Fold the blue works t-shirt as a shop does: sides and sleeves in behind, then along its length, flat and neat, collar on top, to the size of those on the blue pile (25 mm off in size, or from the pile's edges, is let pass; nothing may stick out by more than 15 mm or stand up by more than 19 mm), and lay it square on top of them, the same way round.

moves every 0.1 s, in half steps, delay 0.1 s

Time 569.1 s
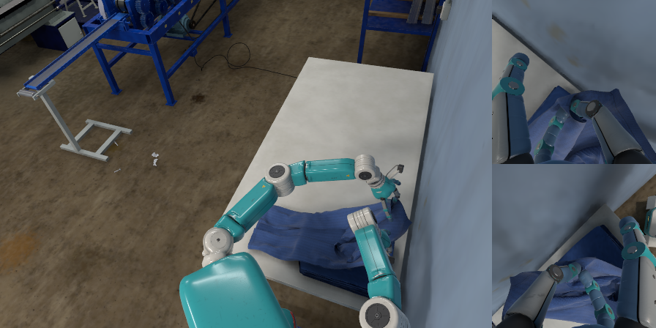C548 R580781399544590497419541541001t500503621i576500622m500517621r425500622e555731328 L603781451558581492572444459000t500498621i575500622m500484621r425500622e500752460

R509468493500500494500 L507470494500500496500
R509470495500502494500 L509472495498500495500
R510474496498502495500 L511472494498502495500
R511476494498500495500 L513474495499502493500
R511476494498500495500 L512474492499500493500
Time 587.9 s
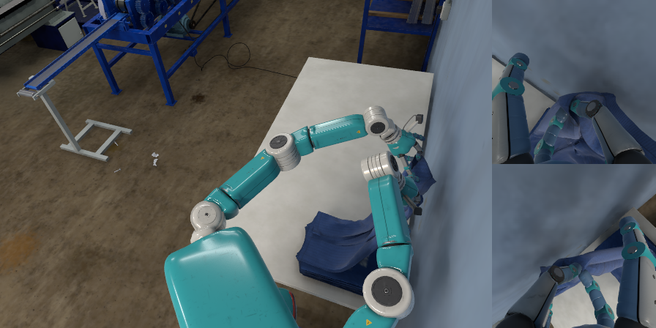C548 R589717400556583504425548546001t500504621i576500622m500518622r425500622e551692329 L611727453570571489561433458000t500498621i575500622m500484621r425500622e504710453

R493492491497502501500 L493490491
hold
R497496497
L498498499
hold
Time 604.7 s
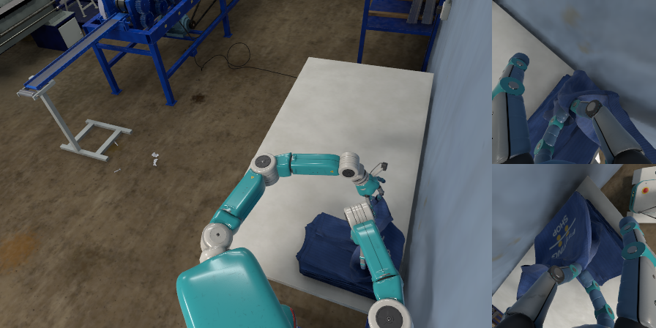C548 R567775404527596510411520542000t500504621i576500622m500518622r425500622e558729327 L589784457557582492573445459000t500498621i575500622m500484621r425500622e488748469

R478512506501498509500 L479512509500500504500
R478514506501498509500 L478512506500500504500
R480514507501498507500 L479512504
R481514505501500507500 L480512507498498504500
R481512505501500509500 L480512507
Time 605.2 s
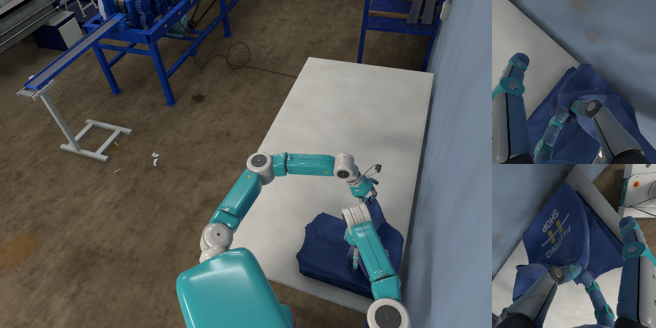C548 R562779407519597511409513540000t500504621i576500622m500518622r425500622e558732328 L584788459554584492575448459000t500498621i575500622m500484621r425500622e484749471

R483512506501498509500 L483512506501500503500
R483512506501498507500 L483512506501500503500
R483512504502500505500 L483510504
R483512504502500505500 L485510505499500502500
R484512507501498507500 L484512507
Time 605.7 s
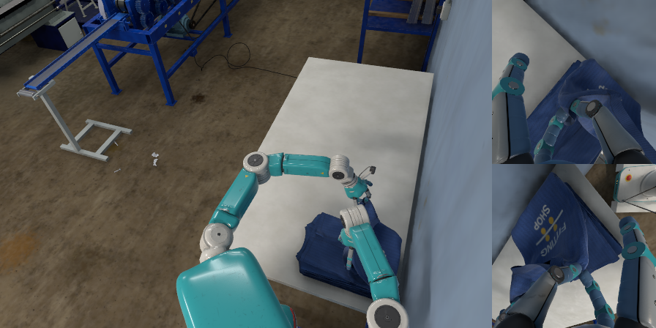C548 R558783408512598513409506540000t500504621i576500622m500518622r425500622e558735329 L580792461552585493577450460000t500498621i575500622m500484621r425500622e481750473

R484512507500498506500 L483512506499500502500
R485512505500498506500 L483512504501500503500
R483510504501500507500 L483512504501500503500
R483510504501500507500 L485512505499500502500
R485510505502498505500 L485510505499500502500
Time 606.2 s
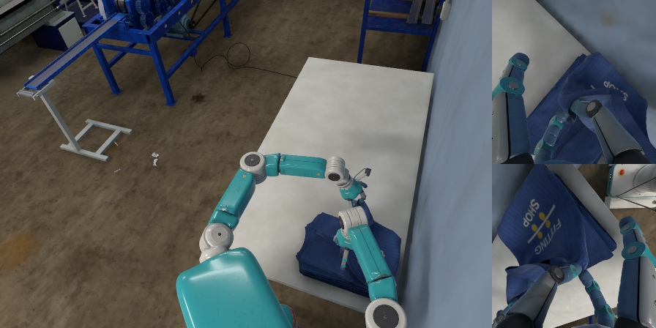C548 R554787410506599513408500539000t500504621i576500622m500518622r425500622e558739330 L576796462550586493578451460000t500498621i575500622m500484621r425500622e477752475

R490506503 L490504504
R496500500499500502500
hold
hold
hold
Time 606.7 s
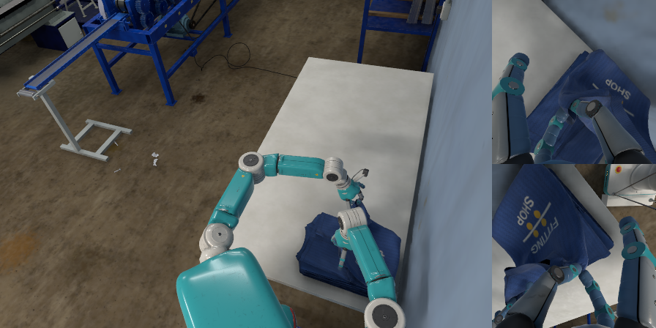C548 R552789411503599513408498538000t500504621i576500622m500518622r425500622e557740331 L574798463550587492578452460000t500498621i575500622m500484621r425500622e476752475

hold
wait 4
R491500501502500501500 L493498501499500497500
R486502503503500503500 L488498504
R485502505503500503500 L483498504499500497500
R485502505503498503500 L486498503498500495500
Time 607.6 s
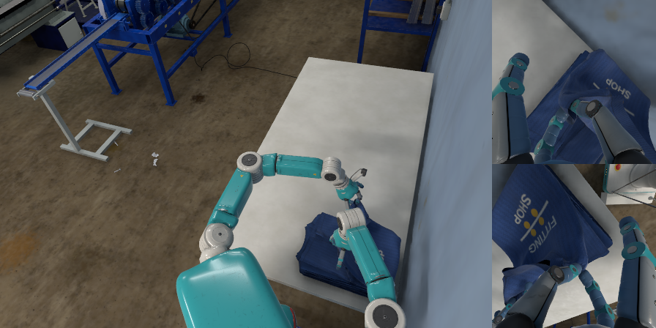C548 R550790411502599515408496538000t500504621i576500622m500518622r425500622e557741331 L573798464551586492577451460000t500498621i575500622m500484621r425500622e474752476

R483502504503498503500m500490496 L486498503498500495500
R483502506502500505500 L486500503498500495500
R483502504502500505500 L485500505
R485502505503498503500 L485498505497502497500
R485502505503498503500 L486498503498502495500
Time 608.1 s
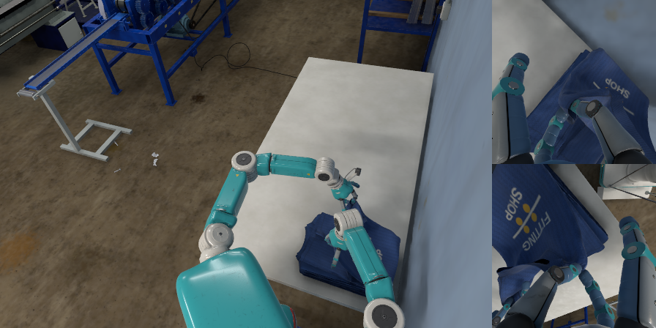C548 R547791413498599517408491537000t500504621i576500622m500518622r425500622e557742332 L569799465554584490575447461000t500498621i575500622m500484621r425500622e469753478

R483502504502500505500 L485498505
R483502504502500505500 L486496503500500496500
R485502505503500503500 L488498504498500495500
R485500505503500503500 L487498505497500497500
R485500505503498503500 L486498503497502497500
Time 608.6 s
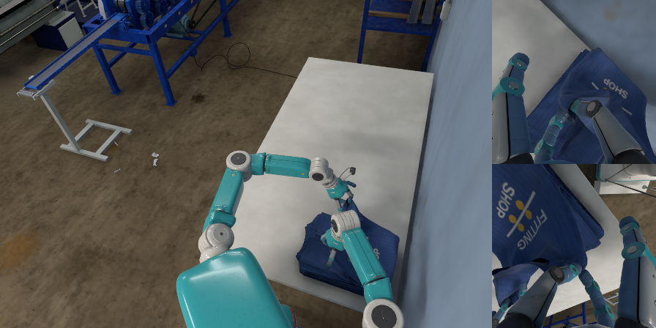C548 R543793414494598519408487537000t500504621i576500622m500518622r425500622e557744332 L566799466558581489573443462000t500498621i575500622m500484621r425500622e464753479

R490498503503498503500
L496496500
hold
hold
hold
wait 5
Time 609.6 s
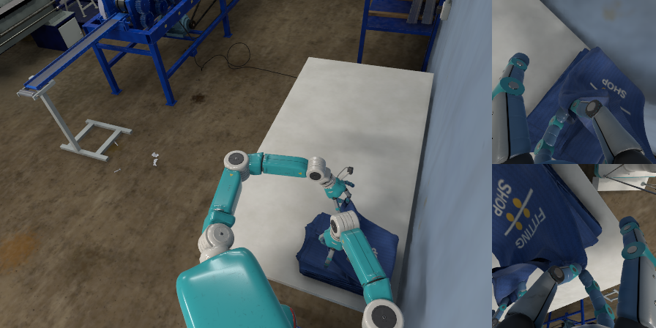C548 R541793415492598521408485536000t500504621i576500622m500518622r425500622e557745332 L565799467558580488572442461000t500498621i575500622m500484621r425500622e462753480

R493502501 L495500502
R488508502499500502500 L490502503
R488512504498500504500 L488504504501498503500
R488510504500500504500 L488504504
R488508504500500504500 L490504504499500502500
R488508504500500504500 L490504504
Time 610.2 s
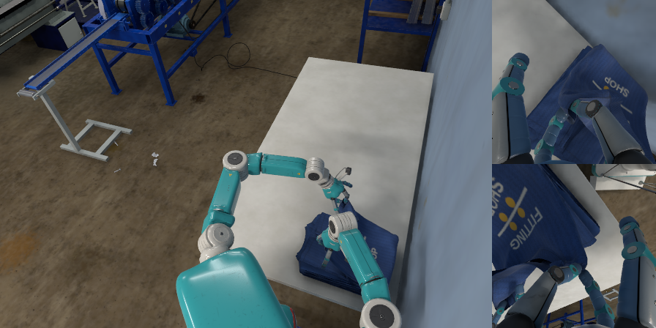C548 R539796416489597520408483536000t500504621i576500622m500518622r425500622e556747333 L563801468557581488573443462000t500498621i575500622m500484621r425500622e460754480

R488510504500500504500 L488502504499500502500
R488510504500498504500 L488504504501500503500
R488510504498498504500 L488504504
R490508504498500504500 L490504503
R493504501 L493500501
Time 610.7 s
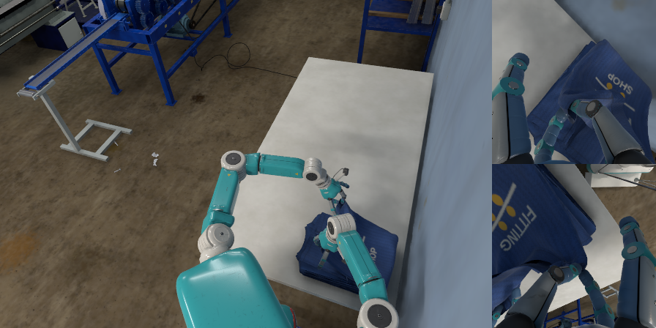C548 R536800417485597520409479535000t500504621i576500622m500518622r425500622e555750335 L560803469556582488574444462000t500498621i575500622m500484621r425500622e458754481

hold
L498496499499500502500
hold
hold
hold
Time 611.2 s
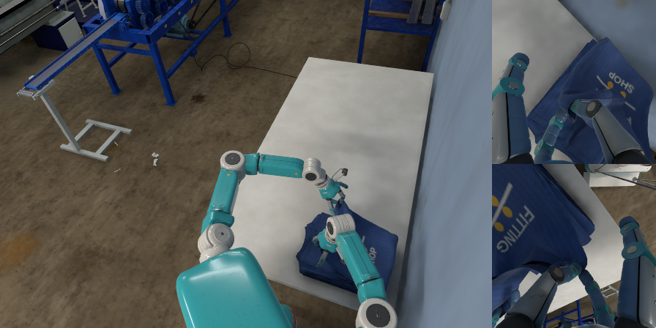C548 R536801417484597519409478535000t500504621i576500622m500518622r425500622e554750335 L560804469555582488574445462000t500498621i575500622m500484621r425500622e458754481

hold
hold
L501494498
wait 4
L501496498
R501496498 L503496497 B499500502
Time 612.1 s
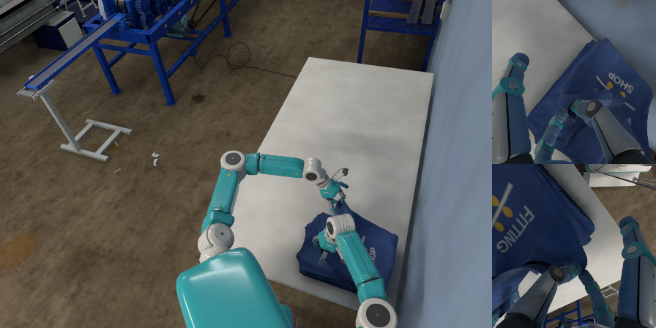C548 R536801417484597519409478535000t500504621i576500622m500518622r425500622e555750335 L560804469555582488574445462000t500498621i575500622m500484621r425500622e458754481

R505496498500502500500 L505496498 B498500506
R506496496 L508496497501502498500 B498500510
R508496497 L510496496 B497500512
R512498496500502500500 L515496495500502500500 B496501515
R516498493500504500500 L523496492500504500500 B496501517
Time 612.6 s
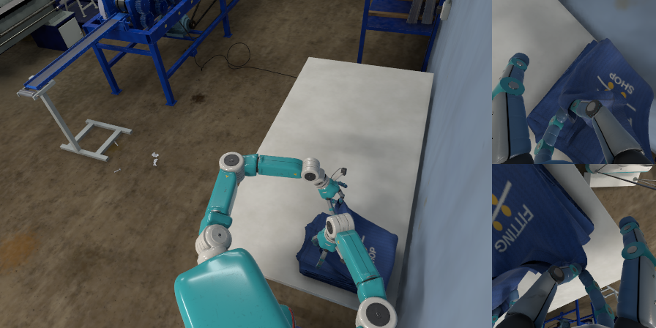C548 R535800418484597519409478534000t500504621i576500622m500518622r425500622e554750336 L559803470556582489574444463000t500498621i575500622m500484621r425500622e457755479

R520498493500506500500 L529496488500506500500 B496502519
R525498493500506500500 L535498488500506500500 B495502521
R525498491500506500500 L538496485500506500500 B494503522
R527496487500508500500 L540496482500506500500 B493504524
R531496487500508500500 L544496483501508498500 B493505526
